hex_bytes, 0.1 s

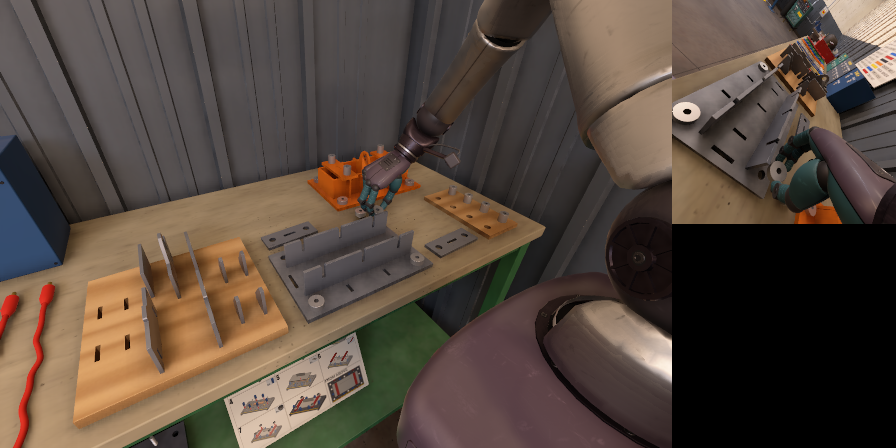R 102 387 640, -10 98 18, -86 0 -50, 21, tips 15 28 124, 24 66 125, 6 62 125, -10 43 55, -22 42 51. Base. Camera 434, 0 56 83, 100 -1 0

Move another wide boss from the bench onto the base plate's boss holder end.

80880182A800800800EF4800800800800800800800800800800800800800800800800800800
